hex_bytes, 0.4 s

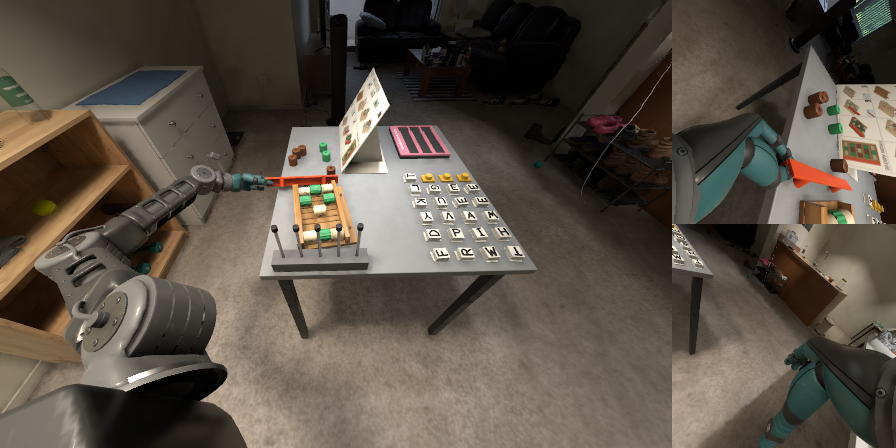R 409 394 -280, 0 100 0, 89 0 45, 96, tips 15 -12 123, 21 106 124, 4 106 125, -13 107 122. L -245 528 670, 99 17 0, 10 -59 -80, 0, tips 14 -38 124, 24 -50 125, 6 -52 124, -11 -43 55. Base. Head 63 49. Camera 556, 0 75 66, 100 0 0

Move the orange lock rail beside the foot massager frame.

8008008008008008000008008008008008008008008008008008008007DF7FA7FD8248179A4FFF800800800800800800800800800800800800800800800800800
